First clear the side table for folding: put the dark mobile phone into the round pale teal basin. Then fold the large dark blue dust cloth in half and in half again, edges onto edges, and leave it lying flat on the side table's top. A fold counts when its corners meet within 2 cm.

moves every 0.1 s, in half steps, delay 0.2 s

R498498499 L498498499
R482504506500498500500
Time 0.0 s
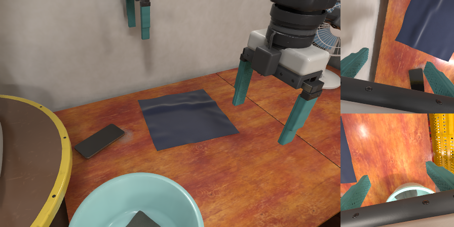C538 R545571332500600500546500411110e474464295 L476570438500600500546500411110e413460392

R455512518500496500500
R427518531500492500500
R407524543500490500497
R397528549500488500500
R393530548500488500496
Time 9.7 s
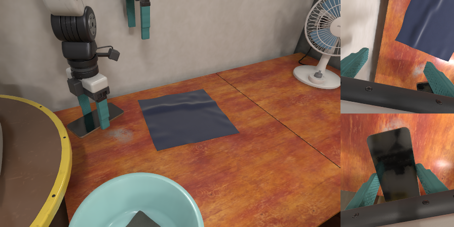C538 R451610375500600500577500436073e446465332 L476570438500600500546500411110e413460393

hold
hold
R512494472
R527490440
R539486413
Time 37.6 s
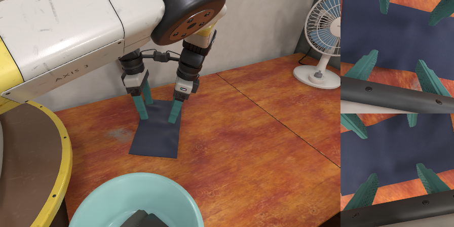C538 R506626403478597502512500599076e501516327 L485626406522597497488500401076e433479404

hold
R500520497500496500500 L499520494500496500500
R501542498500494500500 L499542492500494500500
R501546498500496500500 L501544493
R498536499 L499536494501498498500
R498530499 L498530496
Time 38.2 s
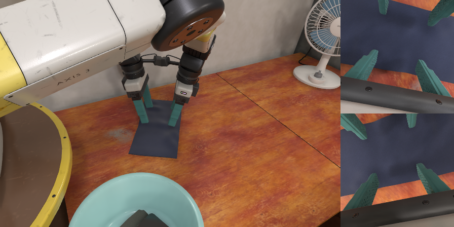C538 R507630403477597502510501600076e501520328 L485630405522597497490499400076e437482403

R498526499 L498526499
R498514499 L498516499
R500514497
hold
hold
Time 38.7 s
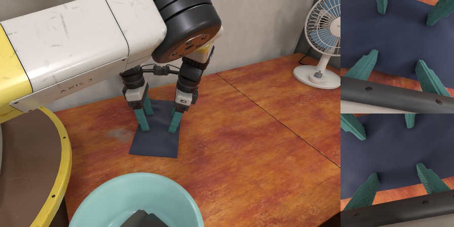C538 R507637403478597502509500600076e501524330 L485637405523597498491500400076e443487402

R500514497500500500500
R500514497500500500489 L498512499500500500489
R498514496
R497514498500500500490 L496512499500500500490
hold
R494514495500500500490
R492514497500500500490 L493512499500500500490
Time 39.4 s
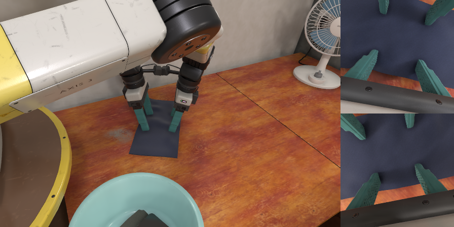C538 R507637404477597502509500600066e501524330 L485637405523597498491500400076e443487402

R492514497500500500490 L493512499500500500490
R491514495 L491512498500500503490
R490514497
R491514498500500503490 L491512498500500500490
R490514497500500503490 L490512500500500500490
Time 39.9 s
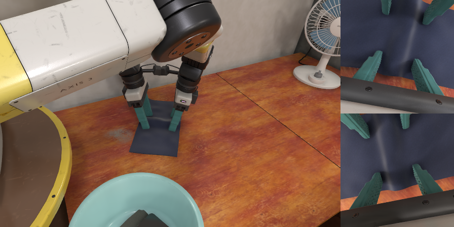C538 R507637403478598502509500600056e501524330 L485637405523597498491500400056e443486402

R491514495499500502490 L490512500500500503490
R490514497499498502490 L488512498
R491514498500498500490 L488512498
R490514497502500501490 L490512500500500500490
R491514495500500503490 L490512500499500502490
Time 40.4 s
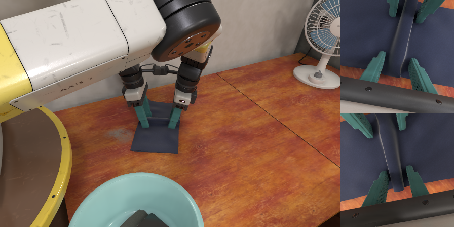C538 R506637404478598502509500600037e501524330 L484637405523597498491500400046e443486402

R492514497499500502490 L493512499500500503490
R493514499499500502490 L493512499500500503490
R493514499500500503491 L493512499500500500490
R492514497502500501493 L493512499500500500490
R492514497500500500493 L494512498500500503490
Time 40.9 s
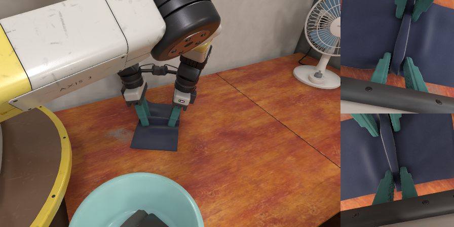C538 R506637404478598502509500600015e501523330 L484637405523597498491500400028e443486402

R492514497499500502493 L494512498500500503491
L493512499500500500495
L494512501500500500495
L494512501499500502495
hold
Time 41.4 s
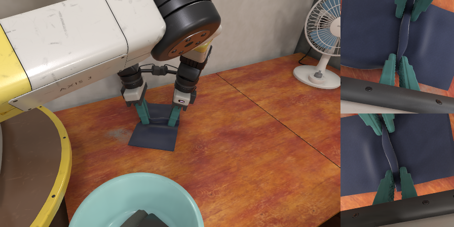C538 R506637404478598502509500600014e501523330 L484637405523597498491500400010e443486402

hold
hold
hold
R494508498 L493506499502500501490
R494502498 L493500499
R495498496 L494496498
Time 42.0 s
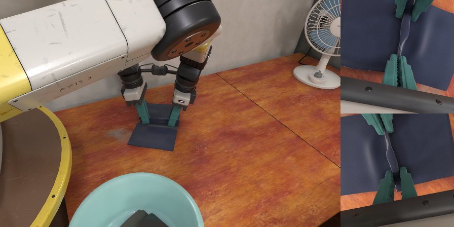C538 R506637404478598502509500600014e501523330 L484637405523597497491499400004e442486403

R495496496 L494494498
R497496498 L496494499
R498496499
hold
hold
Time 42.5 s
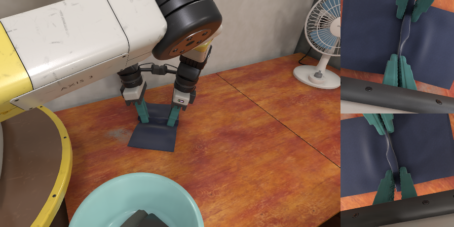C538 R505636403477597502509500600014e501523330 L483636405523597498491500400003e442485402

hold
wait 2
R500504497 L498504499
R500508497500500500515 L498508499500500500514
L498506499500500500513
hold
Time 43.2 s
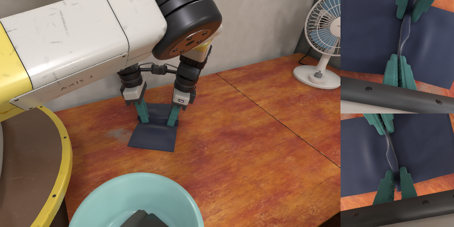C538 R505636403477597502509500600014e501523330 L483636405523597498491500400003e442486402

hold
R500506497500500500497
hold
hold
hold
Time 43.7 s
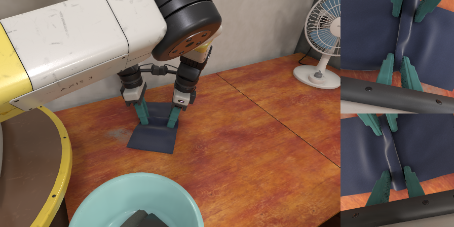C538 R505637403477597502509500600028e501523330 L483637405523597498491500400016e442486402

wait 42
R497506498500500500511 L498502499500500500512
R499506502 L499502502
R498506506500500500524 L501502506500500500524
R498506509 L500502510
R498506512500500500536 L500502513500500500536
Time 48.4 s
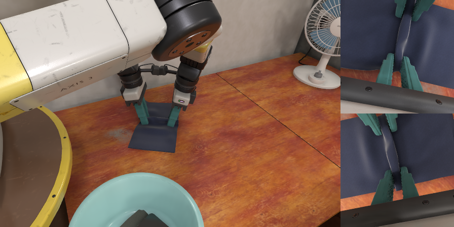C538 R505637404477597502509500600017e501523330 L483637405522597498491500400016e442486403

R498506512 L500502513
R498506512500500500510 L499502514501498498540
R498506512 L499502514501498498540
R498506512500500500508 L500502513500500500540
R499506514 L500502513500500500519
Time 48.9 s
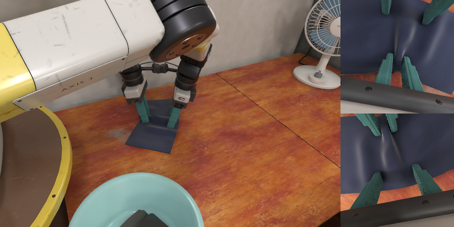C538 R505637407477597502509500600062e500525333 L484637409523597498491500400029e440487405

R499506514500500500507 L502502514500500500520
R498506512 L501502511
R498506509 L501502511
R497506508 L500502510
R498502506 L499498507
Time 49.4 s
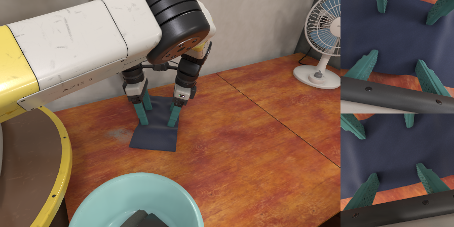C538 R506637411477597502509500600076e499528335 L484637412523597498491500400076e438488409

R498480503 L499478504
R496458499 L500456500
R496446489 L499446489
R497452482 L499450482
R498470486 L498470486
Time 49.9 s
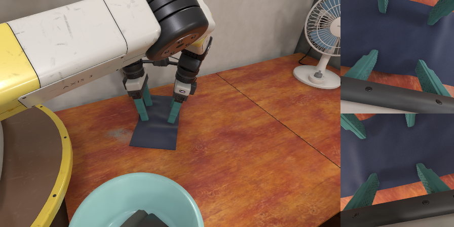C538 R506632412477597502509500600076e498525336 L484632414523597498491500400076e434485410

hold
hold
hold
R498514496500500500492 L498514496500500500492
R499530494e507530501 L499530494
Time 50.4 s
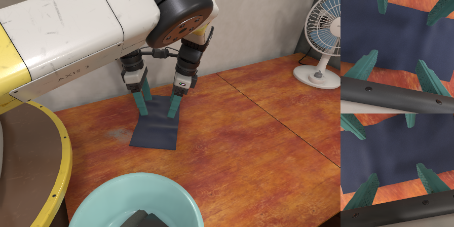C538 R506626410477597502509500600076e498520333 L484626412523597498491500400076e430480408

R502536494 L502534494
R501530496 L501530496
R498526496 L500526497
R497524498 L498524496
R498522499 L500522497
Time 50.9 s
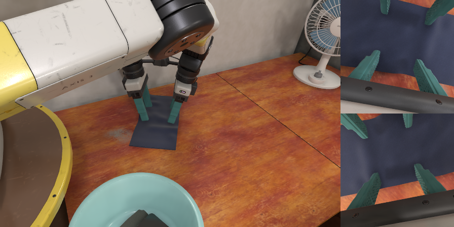C538 R506633409477597502509501600068e499525333 L484633411523597498491500400068e435484408

R498518499 L498520499
R500516497 L498512499
hold
hold
hold
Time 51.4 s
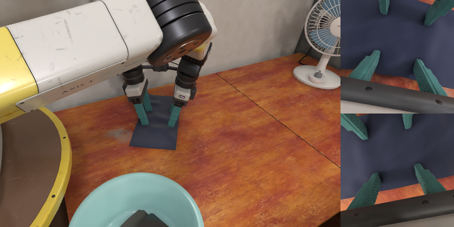C538 R506637409477597502509500600068e499528334 L484637411523597498491500400068e439488408

R497514498500500500490 L497512500500500500490
R497514498500500500490 L496512499500500500490
R495516496500500500490 L496512499500500500490
R494516498 L494512498500500500490
R492514497500498500490 L493512499500500500490
R492514497500498500490 L493512499500500500490
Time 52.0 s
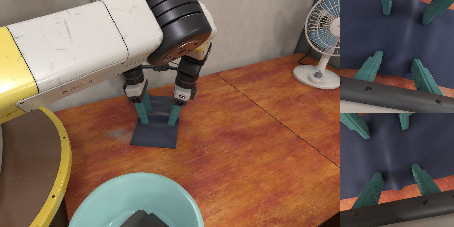C538 R506637410477597502509500600059e499528334 L484637411523597498491500400059e439488408

R492514497500500500490 L491512498
R491514495500500500490 L491512498499500502490
R491514495499500502490 L491512498500500503490
R491514495500500503490 L491512498502500501490
R491514495500500503490 L491512498500500500490
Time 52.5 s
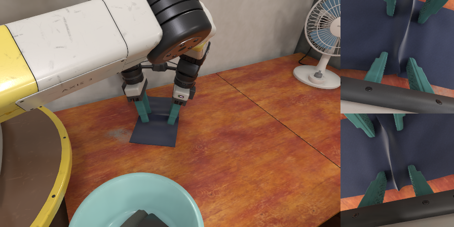C538 R505637410478598502509500600039e499527334 L484637411523597498491500400039e438487408

R491514495499500502490 L490512500499500502490
R492514497500500500490 L490512500499500502490
R492514497500498500490 L493512499502500501490
R494516495499498502490 L494512498502498501490
R495514496499500502492 L494512498499498502494
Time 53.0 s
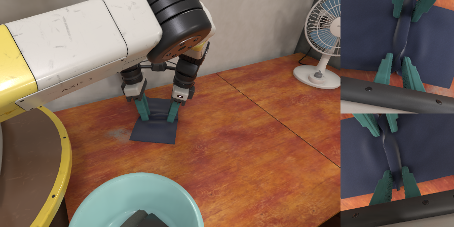C538 R505637410478598502509500600017e499527334 L483637411523597498491500400013e438487408

R497514495499500502492 L494512498499500502494
R495516493499500502493
R495516493500500500493
R495514493500500500493
R495508493499500502493 L492506497
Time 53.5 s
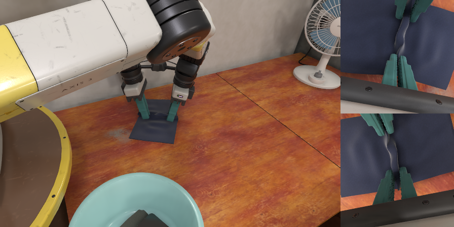C538 R505637410478598502509500600013e499527335 L483637411523597498491500400005e439487408

R495502493 L492500497
R497496495 L492494497
R498494496 L494492498
R500494497 L497492498
hold
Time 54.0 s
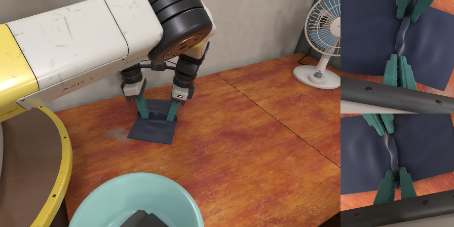C538 R504636410477597502509500600012e499526334 L482636411523597498491500400004e438487407

hold
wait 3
R498496496
L497500500
hold
hold
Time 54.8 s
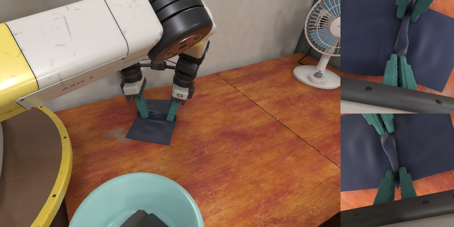C538 R504636409477597502509500600012e499526334 L482635411523597498491500400004e437486407

hold
R500504497 L500506497
R500510497500500500515 L500510497500500500512
R501508498500500500504 L498508499
hold
hold
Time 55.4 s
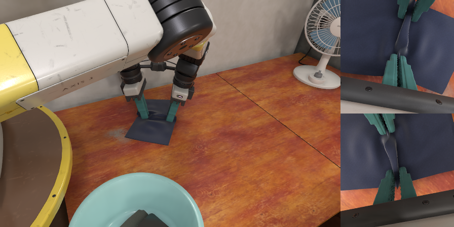C538 R504636409477597502509500600012e499526334 L482637411523597498491500400004e438487408

R497504498500500500503 L498504499500500500512
R497504500 L499504502
R498504506500500500523 L499504504500500500512
R498504509 L500504510
R498504509500500500525 L498504512500500500512
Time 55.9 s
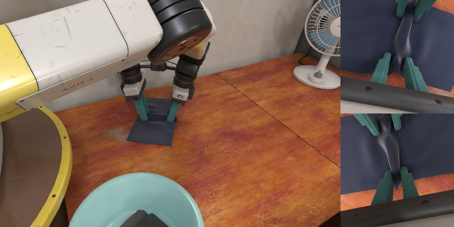C538 R505637410477597502509500600017e499527334 L482637412523597498491500400028e438487408

R498504512 L500504513
R498504512500500500510 L500504513500500500510
R497504513 L500504516
R498504512500500500508 L499504514500500500508
R498504512 L498504512
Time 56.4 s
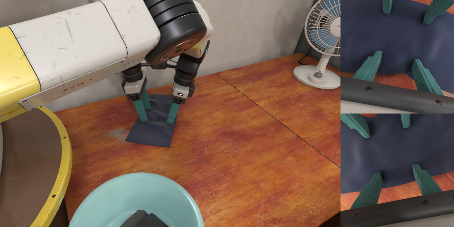C538 R505637413478597502509500600062e498529337 L483637415523597498491500400061e436488411

R498504509500500500503 L500504510500500500503
R498504509 L500504510
R498504509 L500504510
R498504506 L498504509
R498500503 L498500506
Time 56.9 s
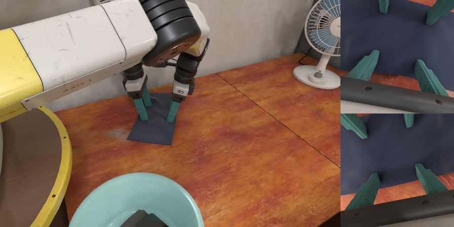C538 R505637416478597502509500600072e496531340 L483637418523597498491500400072e434489414

R497484500 L499484502
R497464498500498500490 L500464497500500500490
R496446486500498500484 L498446486500500500484
R496444476 L496444476
R497464482 L498464483
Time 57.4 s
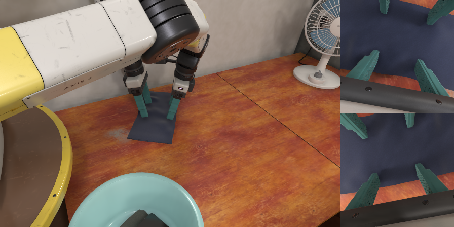C538 R505633418478597502509500600073e496529340 L483633420523597498491500400072e430487414

R498486493 L498488493
hold
hold
hold
L500498497
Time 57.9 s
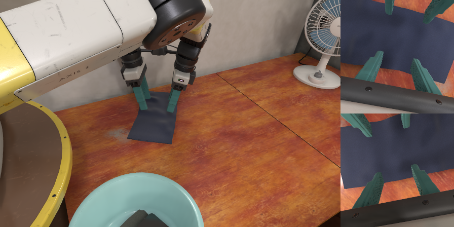C538 R505626415478597501508501600057e496522337 L483626417522597497491500400056e427481412

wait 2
R496516499502504501494 L496514502501502498494
R493530502502506501500 L495530506501504498500
R494534501500506500500 L495534506500506500500
R496530499501504498504 L495532503502504501504
R498526499 L496526499
R500524497500500500500 L500524497500500500500
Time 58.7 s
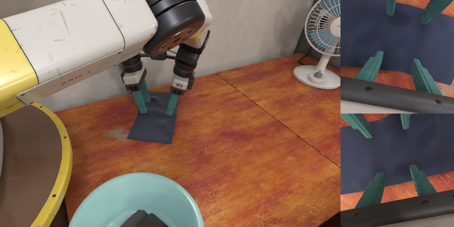C538 R504631415477597502512500599051e497525338 L482631418523597497488500401056e429485414

R498524499 L498522499
R498520499 L498520499
R500514497 L498512499
hold
hold
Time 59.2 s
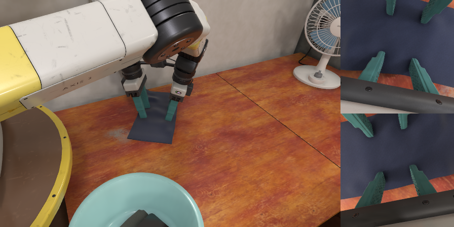C538 R504637415477597503513500599051e497529339 L482637418523597497487500401050e433489415

hold
hold
R497514498500500500490 L498512499500500500490
hold
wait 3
R495514496500500500497
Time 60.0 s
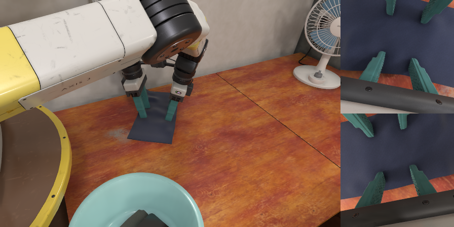C538 R504637415477597503513500599049e497529339 L482637418522597497487500401041e433489415

hold
hold
R495514496500500500490 L495512496500500500490
R494514495
L494512498
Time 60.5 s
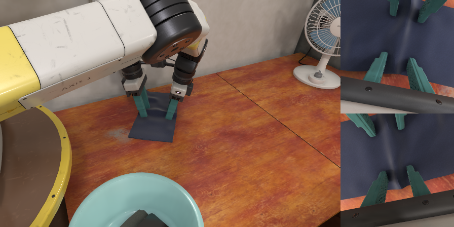C538 R504637416478597503513500599031e497529339 L482637418522597497487500401041e433489415

hold
hold
L497512498500500500497
R494514495499498502503
hold
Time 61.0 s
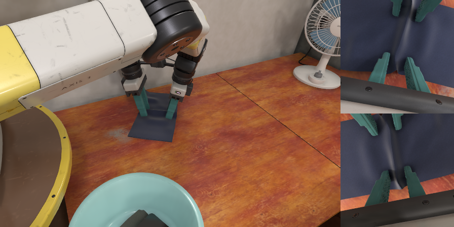C538 R504637416478598503513500599030e497529339 L482637418523597497487500401029e433489415

R494514495499500502490 L494512498500500500490
R492514497 L494512498500500500490
hold
hold
hold
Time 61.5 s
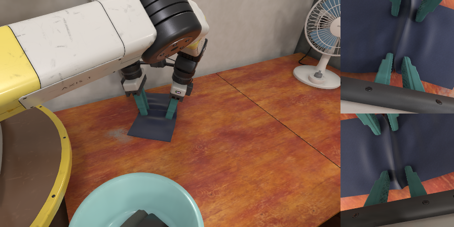C538 R504637416478597503513500599024e496529339 L482637418523597497487500401020e433489415

hold
R494514495500500500490 L494512498499500502492
R491514495500500500490
R492514494499498502503 L494512498
hold
R492512497500500503497 L491512498502498501495
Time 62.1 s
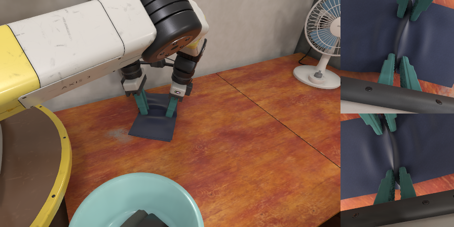C538 R504637416479598503513500599012e496528339 L482637418523597497487500401013e432489415

R492510497 L491510498
R491506495499500502493 L492506497499500502500
R490504497500500500493 L491504498
R491502498 L491502498499500502495
R494502498499500502495
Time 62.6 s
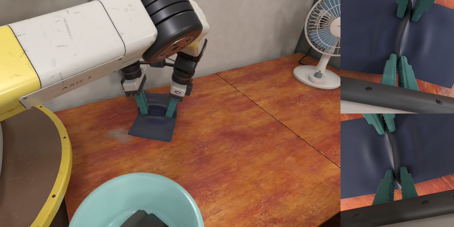C538 R503637416478597503513500599009e496528339 L481637418523597497487500401007e432489415

L494502498
hold
R495502496
hold
hold
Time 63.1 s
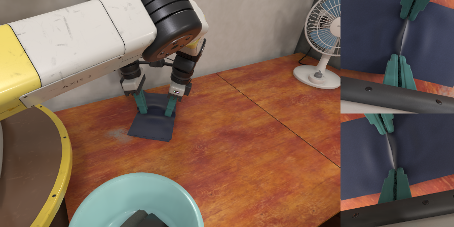C538 R502637416478597502513500599003e496528339 L481637419523597497487500401003e431489415

hold
hold
R498502496500498500514 L495502496502500501514
R498502496500498500512 L497502498502500501511
hold
L497502498
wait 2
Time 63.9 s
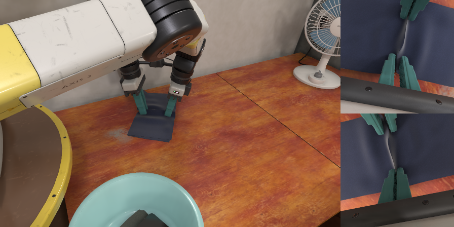C538 R502637416478597503512500599007e496528339 L481637418522597497487500401016e432489414

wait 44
R500502497500500500514 L500502497500500500514
hold
hold
hold
hold
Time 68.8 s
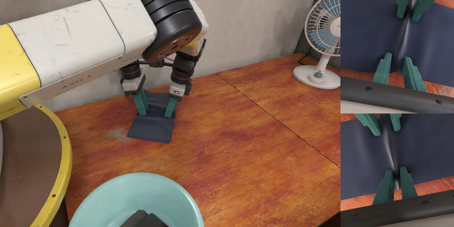C538 R502637416477597502512500599014e496528339 L481637418522597497487500401028e432489414

hold
R500502497500500500512 L500502497500500500512
hold
R500502497
hold
